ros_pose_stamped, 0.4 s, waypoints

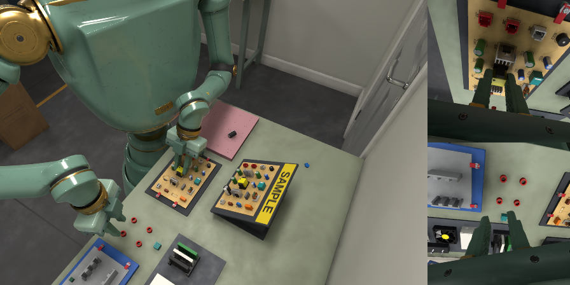R 346 -272 923, 13 12 -99, -67 74 0, 26. L 264 -34 845, 13 -35 -93, 94 34 0, 20. Base. Camera 694 -275 1585, -47 40 -79, 64 77 1
right_pose: {position: {x: 0.3458, y: -0.2722, z: 0.9229}, orientation: {x: -0.356, y: 0.931, z: 0.033, w: 0.080}}
right_gripper: {position: 0.0262}
left_pose: {position: {x: 0.2639, y: -0.0342, z: 0.8446}, orientation: {x: 0.564, y: 0.803, z: -0.109, w: 0.158}}
left_gripper: {position: 0.0201}
base: {forward: 0.0000, left: 0.0000, turn_left: 0.000}

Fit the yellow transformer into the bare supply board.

right_pose: {position: {x: 0.3456, y: -0.2726, z: 0.9228}, orientation: {x: -0.356, y: 0.931, z: 0.033, w: 0.080}}
left_pose: {position: {x: 0.2652, y: -0.0335, z: 0.8430}, orientation: {x: 0.564, y: 0.803, z: -0.109, w: 0.158}}
left_gripper: {position: 0.0153}
